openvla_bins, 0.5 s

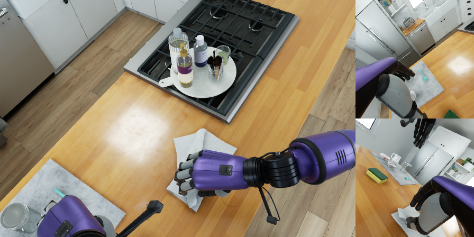R 58 261 1012, -32 44 84, -94 -27 -21, 39, tips 26 49 218, 37 114 219, 7 114 219, -22 115 213, -48 119 191. L -204 292 721, 9 52 85, 82 45 -36, 168, tips 26 18 216, 37 -182 218, 7 -183 219, -22 -184 213, -49 -181 180. Camera 1060, -9 -52 -85

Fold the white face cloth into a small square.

125 74 113 129 135 89 59 128 128 128 128 128 128 128 128 128 128 128 128 128 128 128 128 128 128 128 128 128 255 128 128 128 128 128 128 128 128 128 128 128 128 128 128 128
